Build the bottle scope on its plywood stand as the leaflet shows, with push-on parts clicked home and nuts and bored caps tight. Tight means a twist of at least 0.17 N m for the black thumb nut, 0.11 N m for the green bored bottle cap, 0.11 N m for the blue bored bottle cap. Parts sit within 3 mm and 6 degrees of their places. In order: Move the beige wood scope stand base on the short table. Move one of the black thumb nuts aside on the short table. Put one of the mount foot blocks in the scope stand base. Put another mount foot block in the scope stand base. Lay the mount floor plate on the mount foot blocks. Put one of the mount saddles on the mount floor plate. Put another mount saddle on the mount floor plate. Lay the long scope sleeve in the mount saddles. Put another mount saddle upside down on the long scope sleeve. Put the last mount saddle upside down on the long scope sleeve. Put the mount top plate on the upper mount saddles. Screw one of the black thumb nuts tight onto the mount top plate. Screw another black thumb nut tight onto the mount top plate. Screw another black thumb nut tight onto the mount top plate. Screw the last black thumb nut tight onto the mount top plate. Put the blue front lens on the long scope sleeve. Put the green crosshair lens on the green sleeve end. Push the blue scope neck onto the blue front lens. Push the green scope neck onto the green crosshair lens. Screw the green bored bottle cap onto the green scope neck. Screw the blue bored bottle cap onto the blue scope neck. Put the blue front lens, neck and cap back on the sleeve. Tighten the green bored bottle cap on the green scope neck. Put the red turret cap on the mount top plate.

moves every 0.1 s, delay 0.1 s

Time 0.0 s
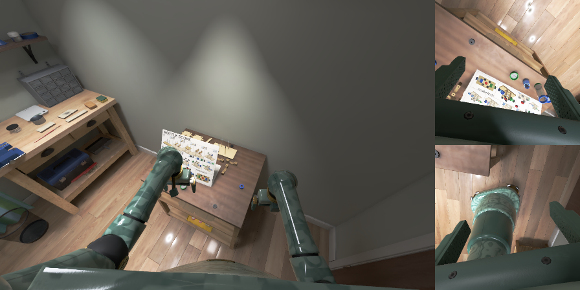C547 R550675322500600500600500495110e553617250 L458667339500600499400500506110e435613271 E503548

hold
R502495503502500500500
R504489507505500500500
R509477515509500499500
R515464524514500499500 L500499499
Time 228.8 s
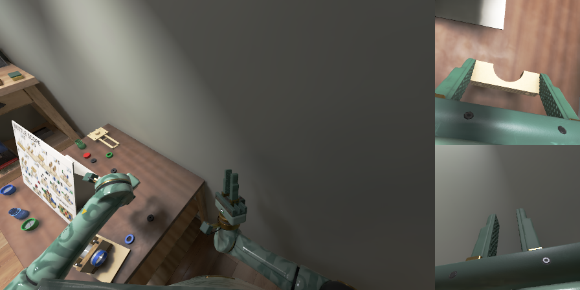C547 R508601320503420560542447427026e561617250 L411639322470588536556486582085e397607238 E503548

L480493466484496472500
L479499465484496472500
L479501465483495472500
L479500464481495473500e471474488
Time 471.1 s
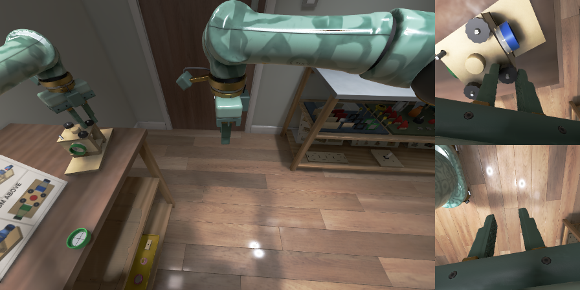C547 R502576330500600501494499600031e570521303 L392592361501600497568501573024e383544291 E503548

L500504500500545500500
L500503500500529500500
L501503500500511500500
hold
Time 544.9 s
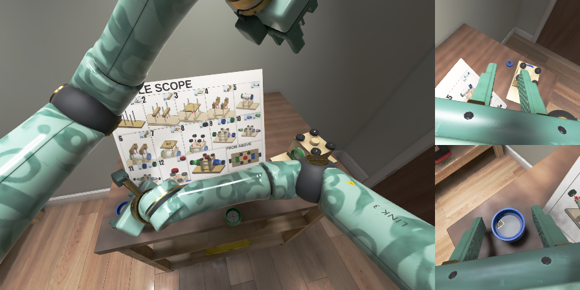C547 R433613298426564521527500596065e546573298 L532527341563561548556508417031e444543312 E503548

hold
R500499500500500500497
hold
R500500500500500500497
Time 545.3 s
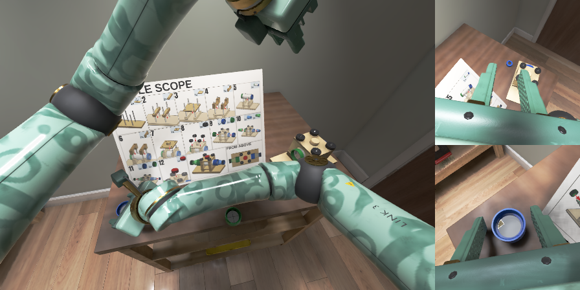C547 R433613298426564521527500596062e546573298 L532527341563561548556508417031e444543312 E503548

hold
R500500499500500500497
R500499499
R500499499500500500497
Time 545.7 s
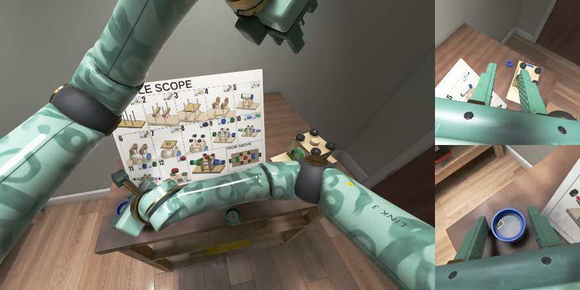C547 R433613298426564521527500596056e546573298 L532527341563561548556508417031e444543312 E503548

hold
R500500500500500500497
hold
R500499500500500500497
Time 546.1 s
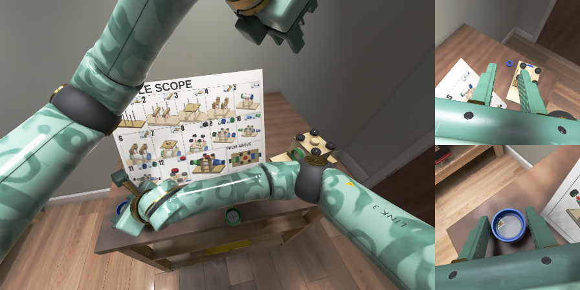C547 R433613298426564521527500596050e546573298 L532527341563561548556508417031e444543312 E503548

hold
R500499499500500500497
R500500499
R500500499500500500497
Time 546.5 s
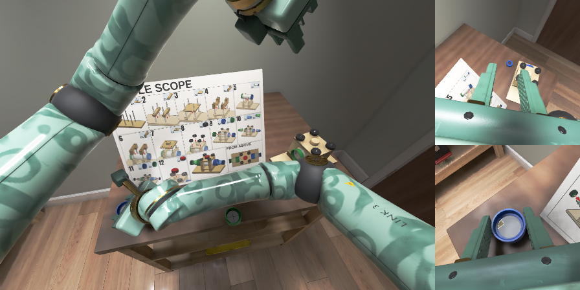C547 R433613298426564521527500596043e546573298 L532527341563561548556508417031e444543312 E503548

hold
R500500500500500500497
hold
R500499500500500500497
R500495500500500500497
R500489499500500500497
R500481499500500500497
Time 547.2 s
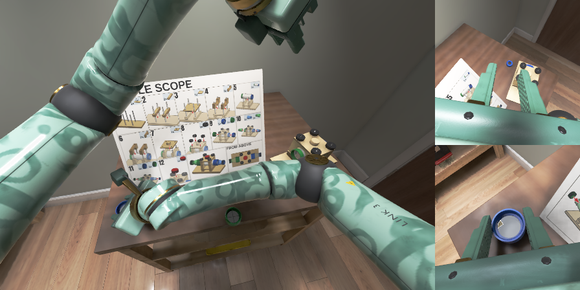C547 R433611298426564521527500596043e546573298 L532527341563561548556508417031e444543312 E503548

R500476499501500500497e499484507
R500479499501500500497
R500485499500500500497
R499492500500500500497
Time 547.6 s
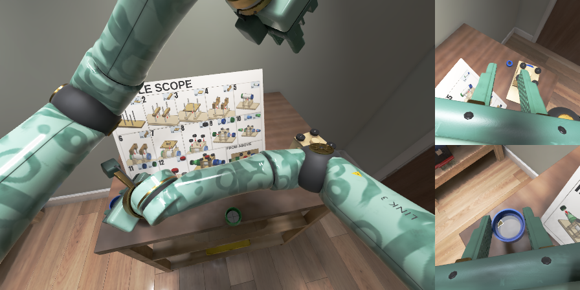C547 R434602298426564521527500596043e545566301 L532527341563561548556508417031e444543312 E503548

R499497500500500500497
R500499499500500500497
R500499499500500500497
R500498500500500500497
R502491500500500500497 L498499501496498499500
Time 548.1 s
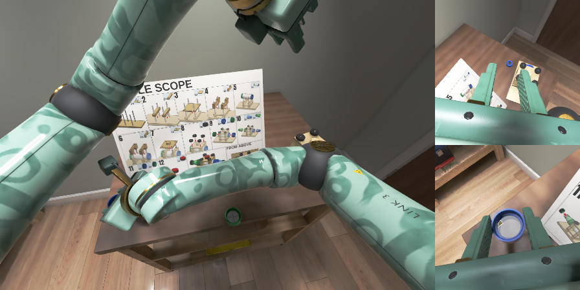C547 R433601298426564521527500596043e545566301 L532527341563561548556508417031e444543312 E503548

R507482501500500500497 L495499504492496497500
R518473504500500500497 L490499508485494494500
R531467508 L486500511478491492524
R546477512 L484500507473488492500
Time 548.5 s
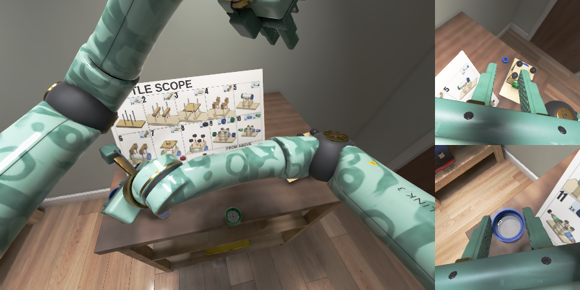C547 R439592300426564521528500596043e549561303 L529527344564564542562490422031e443542313 E503548

R557492515 L485500499471487492519
R561499515 L486501487471486494500
R562500516e566491488 L485501477471485496500
R562500516e565488482 L485502469471485497500
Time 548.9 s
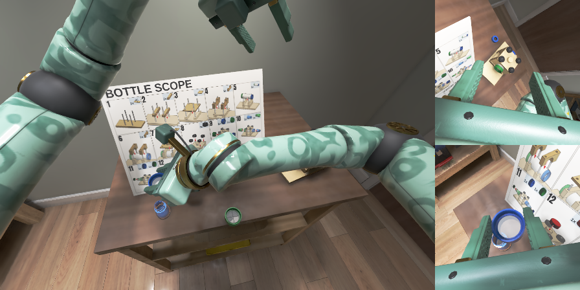C547 R467588307426564521528500596043e580555302 L521528340564573523574451454064e435536313 E503548

R563500516 L486506464471485497500
R562500515 L487520464472484500500
R562500516 L487535466473484503500
R562501516 L489548470475484505500
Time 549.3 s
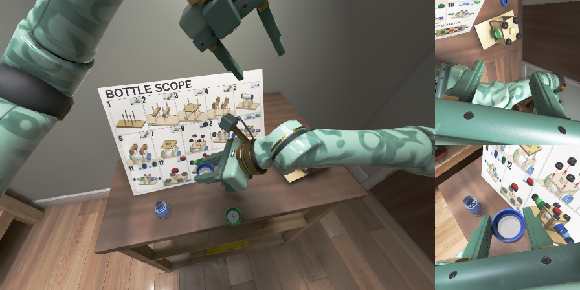C547 R494588314426564521528500596043e606550289 L515536326561579507579439497064e425536312 E503548

R562501516 L490556473476484506500
R560500516 L491558474477485506500
R555500514 L490559474477485506500e486530495
R541501510 L490559474477485507500e487532494
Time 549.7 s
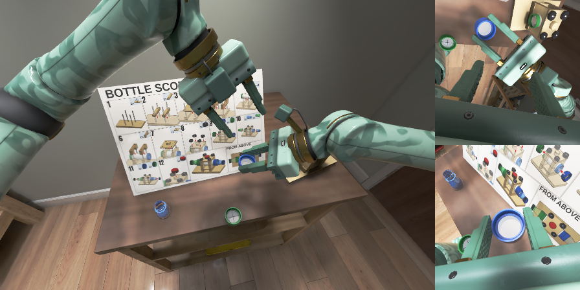C547 R517588320426564521527500596043e620547276 L511558316555583494580450532064e419543311 E503548

R526502507 L491558475477485506500
R512501504 L491557475477485506500
R504500501 L491556475477485506500
L492553476479486506500
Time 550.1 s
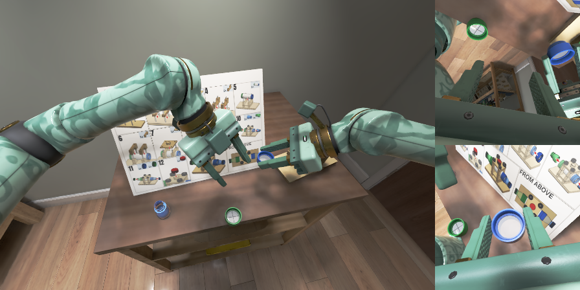C547 R527588322426564521527500596043e625547268 L507586303550583475570478568064e411561305 E503548

L493548478481487505500
L495535483485490504500
L496522489491494503500
L498510495496497501500
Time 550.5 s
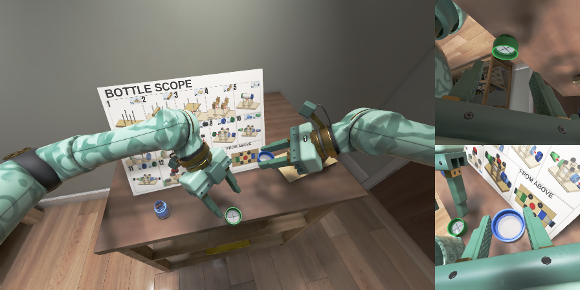C547 R527589322426564521527500596043e625547268 L505602296550579464560499580064e408571300 E503548

hold
hold
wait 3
R499500499
hold
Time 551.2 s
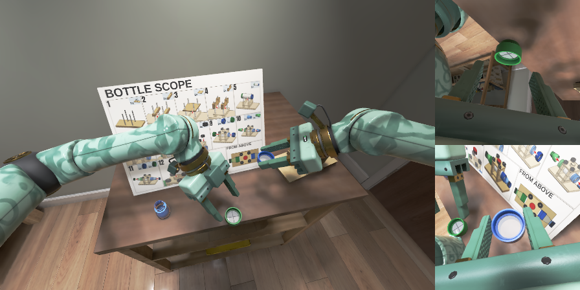C547 R527589322426564521527500596043e625547268 L505603296550579464559500581064e408572300 E503548

hold
hold
L504508497
L508517495
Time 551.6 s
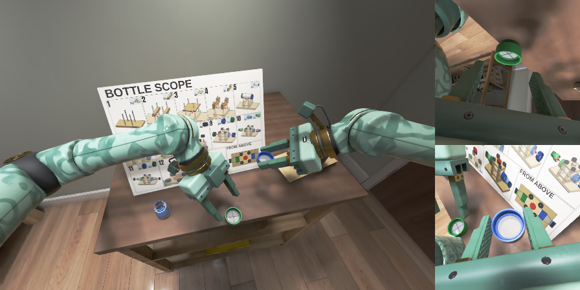C547 R526589322426564521527500596043e625547268 L505603296550579464559500581064e408572300 E503548

R500500500 L509518494
L509516493
L508514494
L507511495
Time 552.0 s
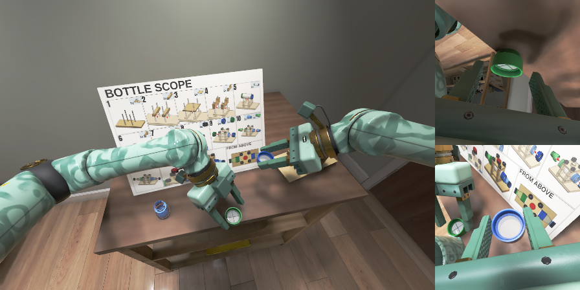C547 R526589322426564521527500596043e625547268 L509612293550579464559500581064e411578298 E503548

L504505496
hold
hold
L500500500500500500497
L500500500500500500497
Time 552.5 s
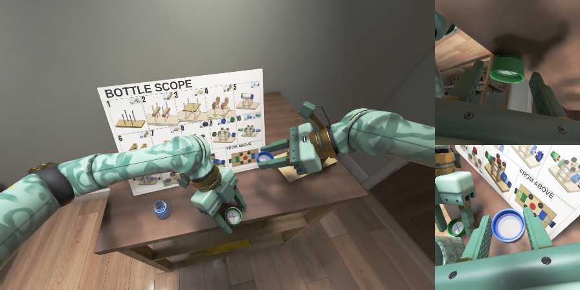C547 R526589322426564521527500596043e625547268 L510613292550579464559500581064e412579298 E503548

hold
L499499499500500500497
hold
L500500500
L500500500500500500497
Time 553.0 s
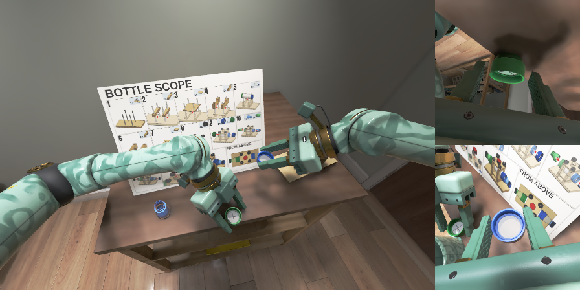C547 R526589322426564521527500596043e625547268 L510613292550579464559500581061e412579298 E503548

hold
L500499499500500500497
hold
L500499500500500500497
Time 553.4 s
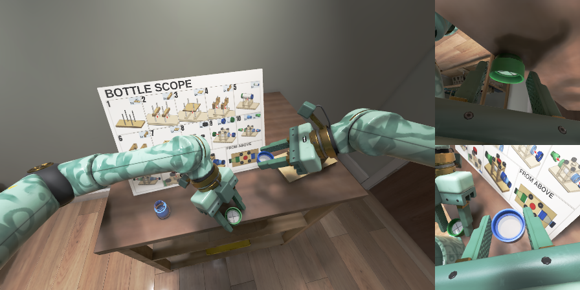C547 R526589322426564521527500596043e625547268 L510613292550579464559500581055e412579298 E503548

L500500500
L500500500500500500497
hold
L500499499500500500497
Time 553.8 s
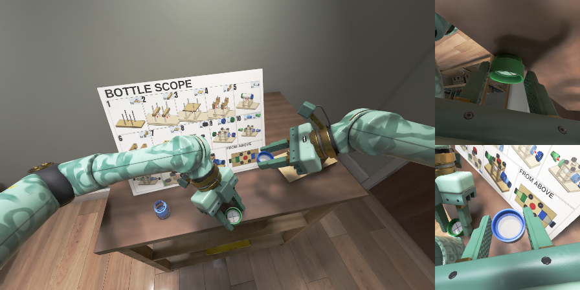C547 R526589322426564521527500596043e625547268 L510613292550579464559500581049e412579298 E503548

hold
L500500499500500500497
hold
L500500500500500500497
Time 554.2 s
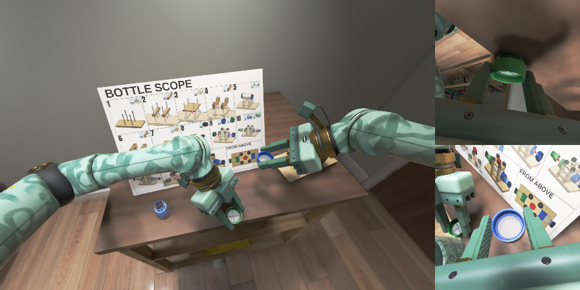C547 R526589322426564521527500596043e625547268 L510613292550579463559500581043e412579298 E503548

L500499500
L500498500501500500497
L500494499501500500497
L500489499500500500497
L500482500500500500497
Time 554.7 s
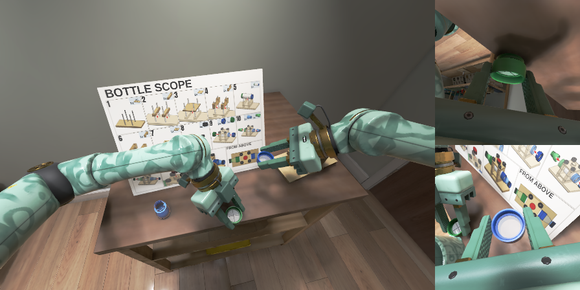C547 R526589322426564521527500596043e625547268 L510612292550579464559500581042e412577299 E503548

L500477500500500500497
L499479499500500500497
L500485499500500500497
L500492500500500500497
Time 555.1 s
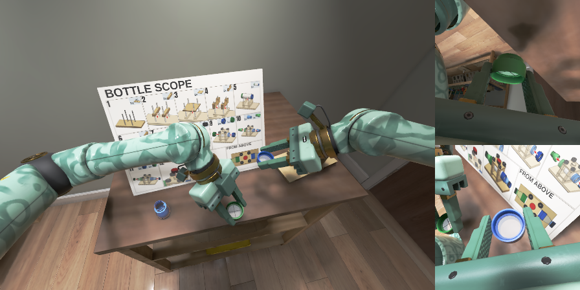C547 R526589322426564521527500596043e625547268 L510604292550579464559500581042e412573301 E503548

L500497500499500500497
L500500499499500500497
L500500499500500500497
L500500499500500500497
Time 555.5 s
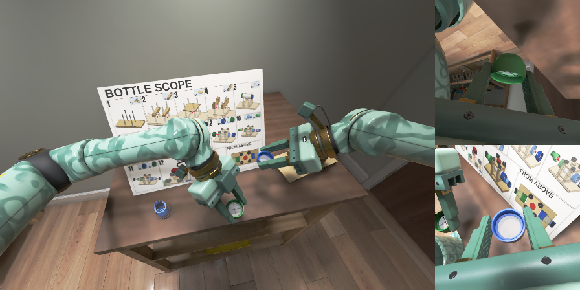C547 R526589322426564521527500596043e625547268 L510602292550579464559500581042e412572302 E503548

Re500510498 L500500500500500500497
Re499522496 L500500500500500500497
Re497528495 L500499499500500500497e501503498
Re495530495 L500499499500500500497
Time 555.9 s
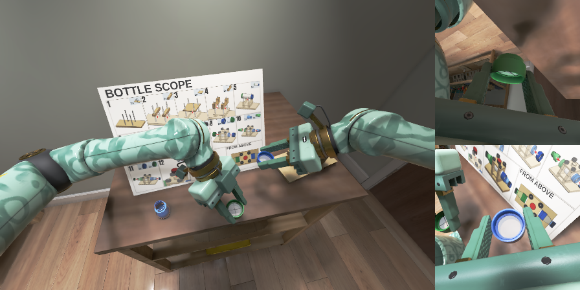C547 R526589322426564520527501596043e625552267 L510602292550579464559500581042e412572302 E503548

Re494531495 L500500499501500500497
Re492532496
Re489534496 L500499500500500500500
Re485535496 L499499500500500500497
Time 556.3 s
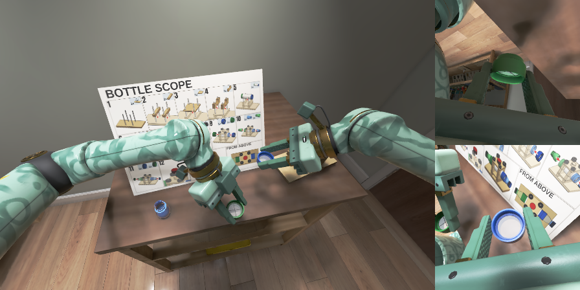C547 R526589323426564521527501596043e622565265 L510602292550579464558500581042e413573301 E503548

Re482536496 L499499500500500500497
R499500499e478537497 L500500499
Re474537497
Re469537498
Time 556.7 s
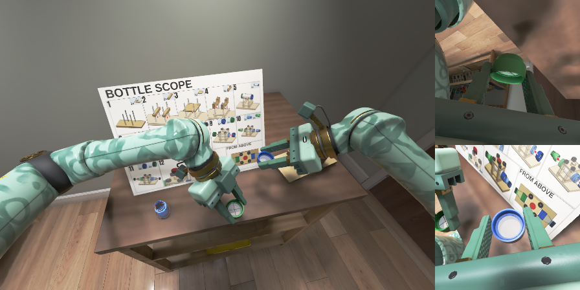C547 R527589322426564521527500596043e611585263 L510602292550579464558500581042e413573301 E503548

Re465535499
Re462532500
Re460528501
Re458525502
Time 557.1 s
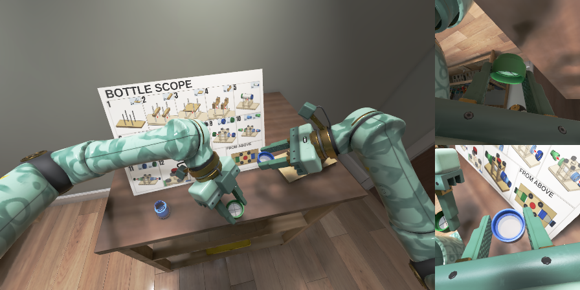C547 R527589323426564521527500596043e600597262 L510602292550579464558500581042e413573301 E503548

Re456521503
R498499499e458516504
Re473508503
hold
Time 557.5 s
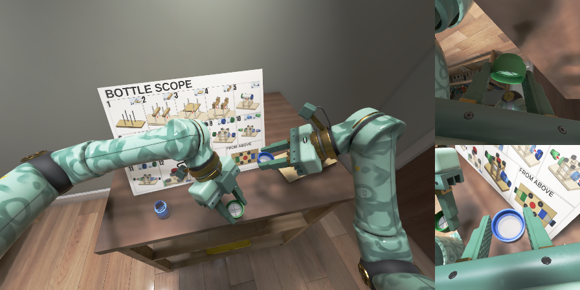C547 R527589322426564521528501596043e581606263 L510602292550579464558500581042e413573301 E503548

hold
hold
R505494505497503501500
R512488511492506502500
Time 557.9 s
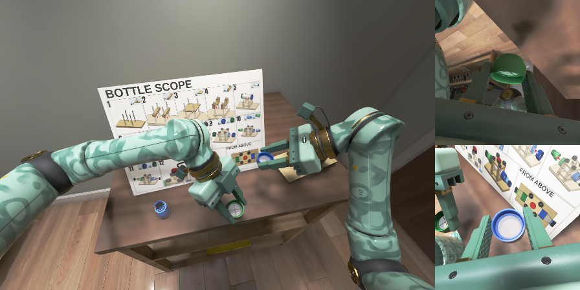C547 R527589323426564521528501596043e580606264 L510603292550579464558500581042e413573301 E503548

R523480519486511503500
R531473527481515505500e531469525
R537467533478519506500e532461527
R539466534476520506500e531457525 L500499500500500500497
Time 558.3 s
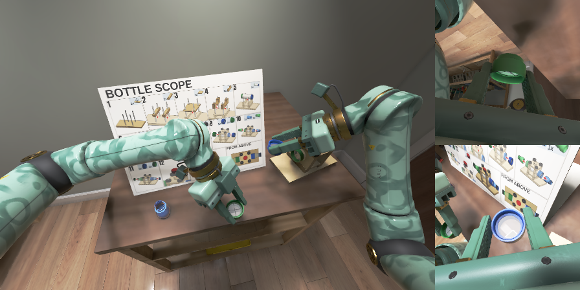C547 R536581331426565519542521588043e590597271 L510602292550579464558500581042e413573301 E503548

R541468534475521506500e527456521 L500499500500500500497
R540474533476521506500 L500499500500500500497
R538484531476521506500
R536493528475522506500 L500500499
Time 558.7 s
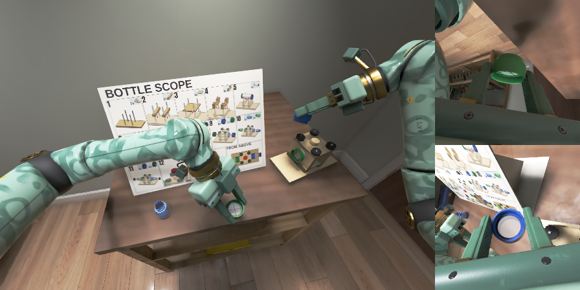C547 R555567348426565517563558552043e603573282 L510602292550579464558500581042e413573301 E503548

R535498523474522505500
R534500517474522505500
R531501508475522505500e509481502 L499499499500501500497
R527505500474521504500e509489496 L500499499500501500497
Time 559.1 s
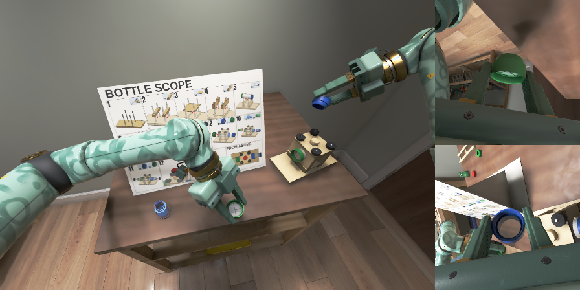C547 R569566356426565515567574510043e607564284 L510602292550579464558500581042e413573301 E503548

R524522493474521504500 L500499500500500500497
R522539490474521504500
R520551487474521504500
R518556486475521503500
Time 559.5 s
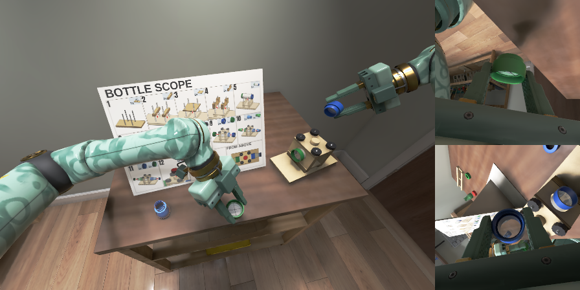C547 R580575355426566513557571459043e612563280 L510602292550579464559500581042e413573301 E503548

R516553487477519503500
R512544489481516503500
R501529491489509501500
R493515493496503500500
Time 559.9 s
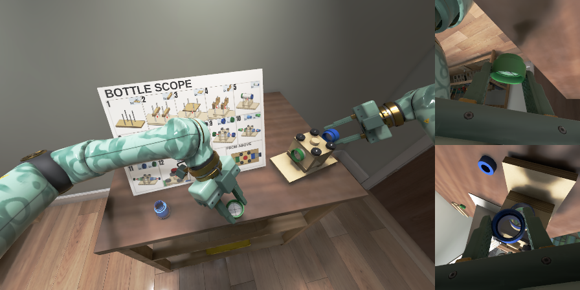C547 R587598349426566511536553423043e615570272 L510602292550579464559500581042e413573301 E503548

R493505496
hold
R500499499
hold
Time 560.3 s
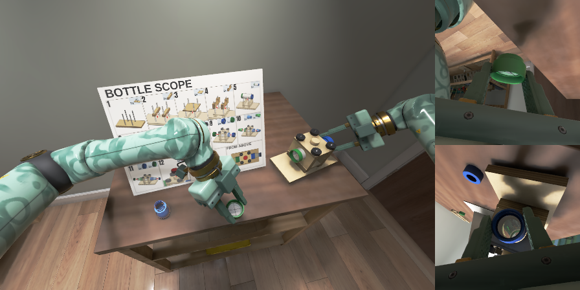C547 R585602348426567511534550420043e615572270 L510602292550579464559500581042e413573301 E503548

hold
L502498501503502498500
L505497503507505496500
L512497504513510494500
L520498504518514492500
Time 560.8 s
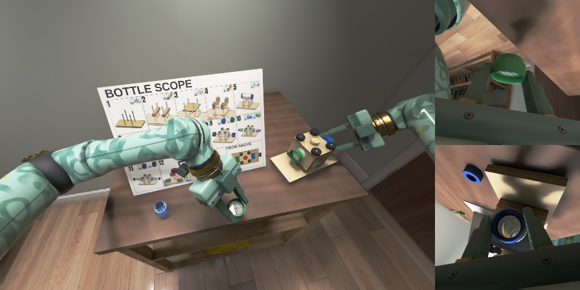C547 R585602347426567511534550420043e615572270 L511602293551579466562494578042e413573301 E503548

L525499504522517491497
L528500504525519491497
L529500503526519491500
L529499503526519490500
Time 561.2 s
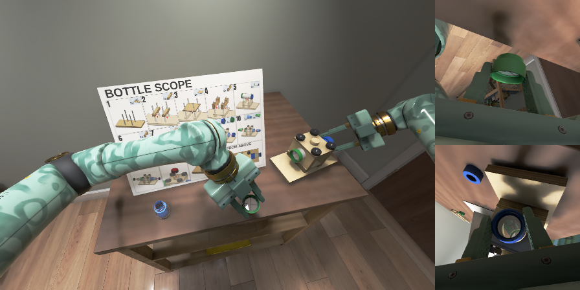C547 R585602348426567511534550420043e615572270 L523601295554581480578460549042e425577302 E503548

L527498505525519490500
L524498508525519491500
L521499511526519491500
L517499514526519492497
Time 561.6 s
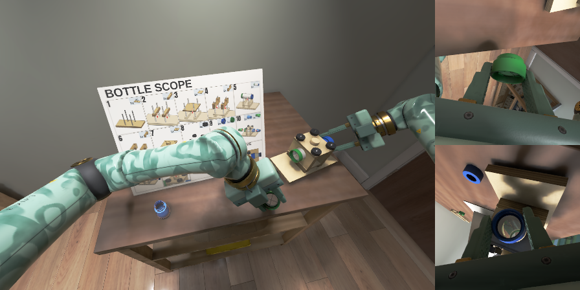C547 R585602348426567511534550420043e615572270 L535601298562578493579439506042e432581301 E503548

L513499518527518496497e508505496
L510499521528517499497
L506499524529516500497
L503498527529516500500
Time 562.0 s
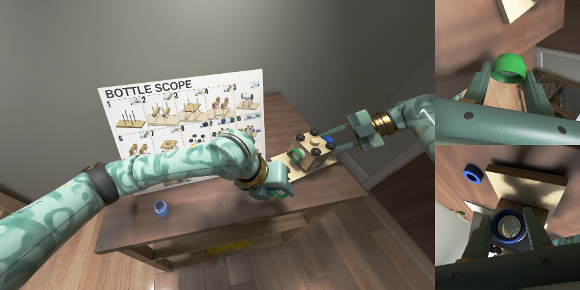C547 R585602348426567511534550420043e615572270 L540601305565575504572440465042e435582301 E503548

L501498529529517500500
L500498530529517500500
L499498530529516500500
L499498529528516500500
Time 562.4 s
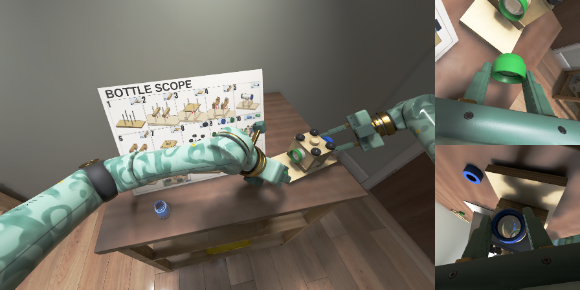C547 R585602348426567511534550420043e615572270 L541601318569570519557464426042e433580302 E503548

L502498523525514501500
L505500517521510502500
L509503511512506501500
L511505507504502500500e511504499
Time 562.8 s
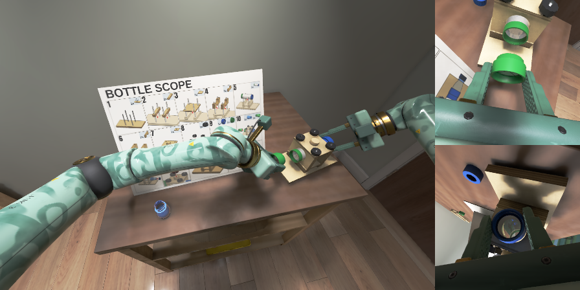C547 R585602348426567511534550420043e615572270 L542601328573562530540497408042e432579302 E503548

L507503503e508505498
hold
L500499499
hold
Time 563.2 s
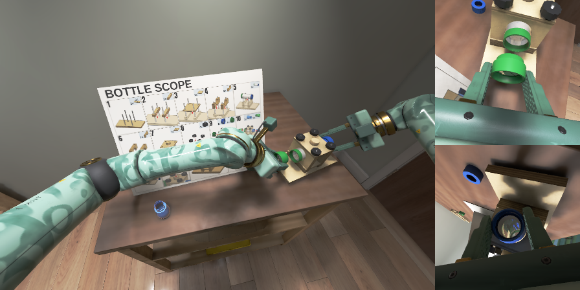C547 R585602348426567511534550420043e615572270 L545602330573561530538500408042e434580302 E503548

hold
R503501501 L501502496
R506502502 L502504494499500501500
R507502502499499500500 L502503495
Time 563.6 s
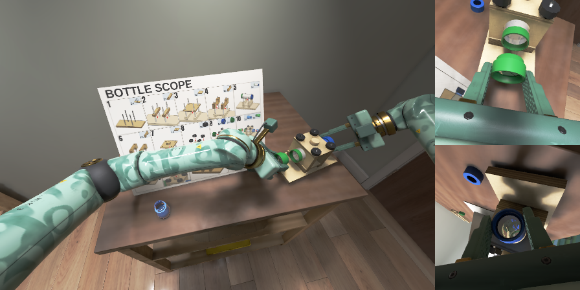C547 R586603348426567510534550420043e615572271 L546603329573561530538500408042e435580302 E503548

R507501502
R504500502
R501500500
hold
